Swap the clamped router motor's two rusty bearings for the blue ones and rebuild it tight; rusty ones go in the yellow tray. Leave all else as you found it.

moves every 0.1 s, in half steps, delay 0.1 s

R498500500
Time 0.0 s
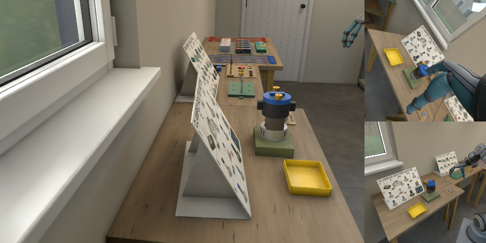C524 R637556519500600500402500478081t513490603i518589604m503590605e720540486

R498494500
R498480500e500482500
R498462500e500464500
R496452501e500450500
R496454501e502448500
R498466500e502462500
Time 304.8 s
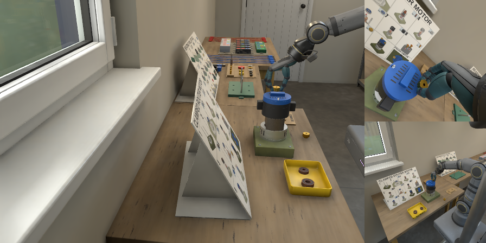C524 R576595528500600499404500528017t511525604i518553606m503554605e675527503

R498500501502626499500
R498500504502638499500
R498498504503644500500
R498498504503644498500
R498498501503644498500t501519494i500483494
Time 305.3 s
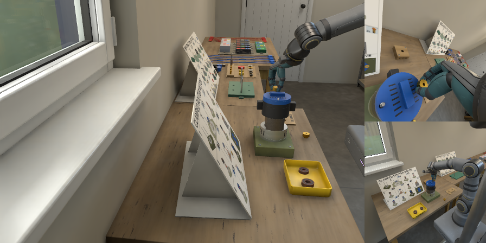C524 R576595528500600498473501596017t515525604i517554606m503553605e662527502

R498500501500644497500
R498500501500644497500
R500500500500614497500
R500500500500568497500
hold
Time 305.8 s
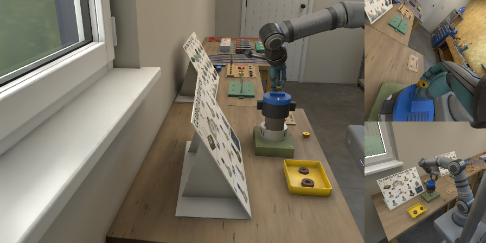C524 R576595529499600500569501572017t513524604i518553605m503553605e638535507

hold
hold
Rt503519494i499485495m500493497
R500498500500496497500t501509498i499493498m500497499
R500498500500484497500t500499500i499500500m501500500
R497500500499446498500i500501500m500501500
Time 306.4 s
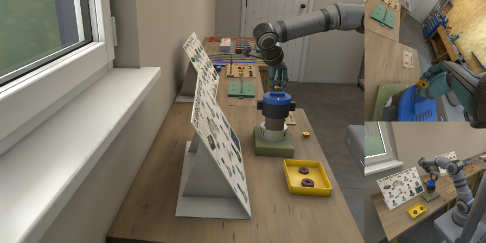C524 R576595529499600500577501564017t513524605i519553606m503553605e635536508

R497500500499402498500t500499500i500501500m500502500
R497500500500372500500t500498500i500501500m500502500
R500498500500360500500t500496500i500502500m500503500
R502498499500356500500t499495499i500505499m500505499
R502498499500356500500t499497499i500504499
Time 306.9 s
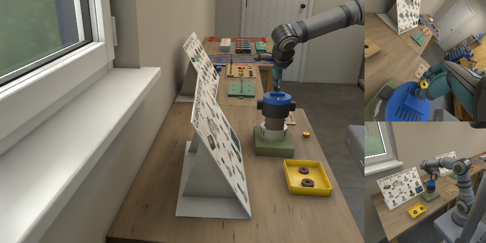C524 R576595528500600500530500596023t513521605i518556606m503557606e650530505

R502500499500358500500t499499500m500502500
R500500500501362502500
R498498501501372502500i499500500
R498498501500384503500
R497496502500394503500
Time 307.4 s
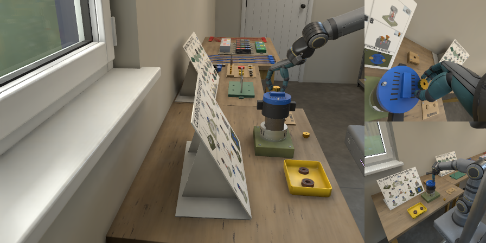C524 R577596528501600499431501572030t512518604i518561605m503561605e672527501

R498498504501396502500
R498498504501396502500
R498500501501392502500
R498500501498382501500
R498498501498370501500
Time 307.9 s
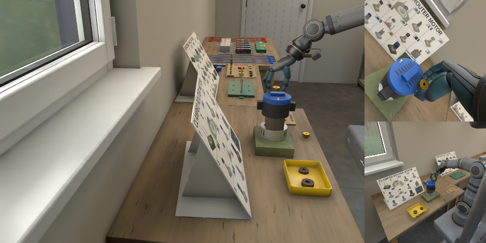C524 R577595528501600500400501501030t512518605i517561605m503561605e672527506

R497496502500362503500
R497498502500356503500
R500500503500356503500
R501502502498354501500
R501502502497356500500e387560518
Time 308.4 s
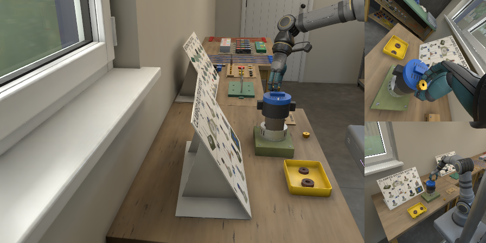C524 R577595528500600501453501412030t512518605i517561605m503561605e647531507

R501502502498370497500
R500502500498414497500
R502500499499458498500
Rm501503501
R502500499
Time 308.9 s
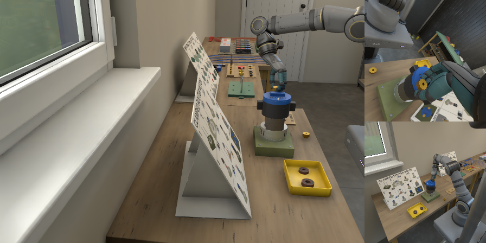C524 R576595529500600500530500405029t512518605i517561605m503558605e630540510

Rm500503500
Rt500504500i500497500m500497500
R500500500500502500500t500505500i500496500m500496500
R500500500500504500500t500505500i500496500
Rt500505500i500496500m500496500
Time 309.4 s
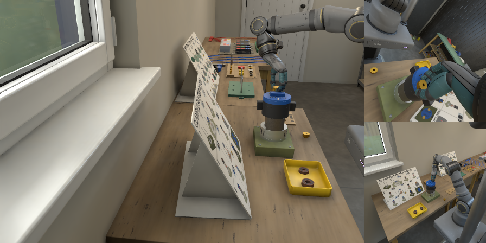C524 R577595528500600500532500405023t513521605i517558605m504556605e630540510

R500500500500506500500t500499500i500496500m500496500
R500500500500508500500t500499500i500496500m499500500
R500500500500524500500t501507498i500498499m500499499
R500500500502564499500t501516496i500494498m500497499
R500500500503604500500t502520494i500492497m500495498
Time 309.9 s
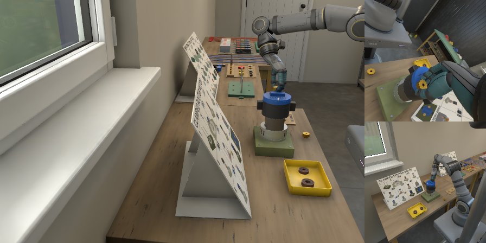C524 R577595528500600500522500402020t512522604i518554605m504554605e631540510

R499498498501632502500t502515496m500496499
R500498497498640501500t502515496
R499498498498642501500t502517494i499491497m500495498
R499500498498642501500t503519494i499490497m500494498
R499500498500640500500t504521493i499489497
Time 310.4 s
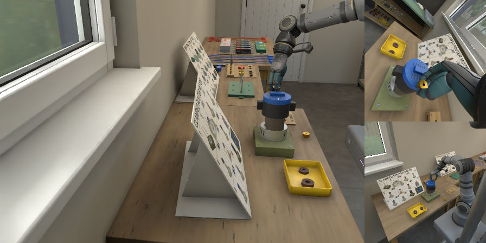C524 R577595528500600501440501420018t512524604i518554605m503554605e652529507

R499500498500636500500
R497498500501624502500
R497498500502612503500t504519494i499488496m501493497
R497498500502604503500
R497498500501602502500
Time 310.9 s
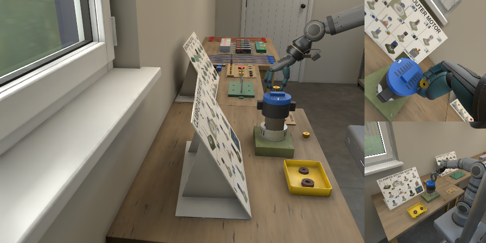C524 R577595528501600500401501513017t512525604i518555605m503555605e674527506

R496500501500604500500
R496500501502614499500
R497500502502626499500
R497500502503636500500
R498498504503642500500
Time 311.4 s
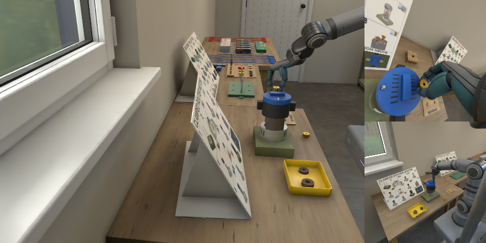C524 R576595528500600498444502583017t512526604i518555605m503555605e670527501

R498498504504644499500
R498500504503644498500
R500500503500644497500
R500500503500644497500
R500500503500614497500
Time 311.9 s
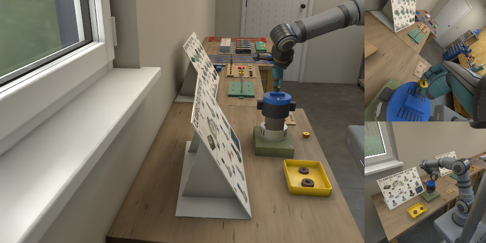C524 R576595528499600499546501589017t512525604i518555605m503555605e646531505

R501500502500568497500
hold
hold
hold
Rt503518494
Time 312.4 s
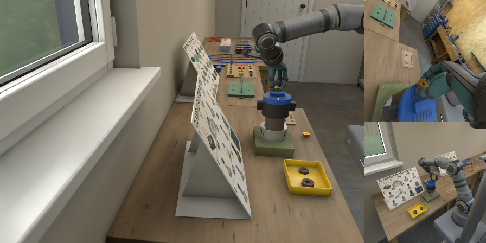C524 R576595528500600500577500564017t513525604i518555605m503554605e635537508

R500498500500496500500t501509498i499494498m500497499
R500498500500484500500t499500500i500501500m500501500
R500500500500444500500t500499500
R500500500500402500500t500499500i500501500m500502500
R500498500500370500500t500498500i500502500m500502500
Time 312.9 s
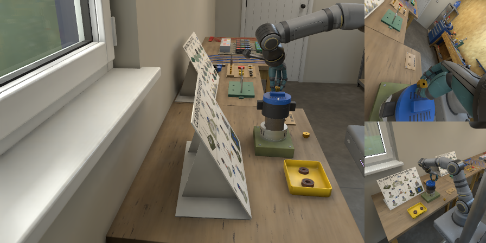C524 R576596528500600500564500577021t513523605i518557605m503556605e637536507

R499498498500358500500t500497500i500503500m500503500
R499498498500356500500t500495500i500504500m500504500
R500500497501356502500t500496500i500502500
R502500499501358502500t500498500m500501500
R502498499501360502500
